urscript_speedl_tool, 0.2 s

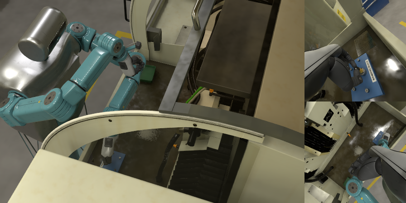R -46 1196 1109, 48 50 72, -6 84 -54, 0, tips 15 48 122, 23 49 125, 8 49 124. L -196 1617 911, 1 100 0, 12 -1 99, 2, tips 18 -34 106, 18 -58 108, 6 -43 68. Base. Camera 1666, 0 79 61, 100 0 0

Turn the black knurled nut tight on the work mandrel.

speedl(in_tool([0.000, 0.000, 0.000, 0.00, 0.00, 0.00]), a=5) # right
rq_move(255) # right
set_thumb([0.000, 0.000, 0.000]) # right
set_index([0.000, 0.000, 0.000]) # right
set_middle([0.000, 0.000, 0.000]) # right
speedl(in_tool([-0.002, -0.005, -0.001, -0.04, 0.00, 1.43]), a=5) # left
rq_move(255) # left
set_thumb([0.000, 0.000, 0.000]) # left
set_index([0.000, 0.000, 0.000]) # left
set_middle([0.000, 0.000, -0.010]) # left
set_base([0.000, 0.000, 0.00])
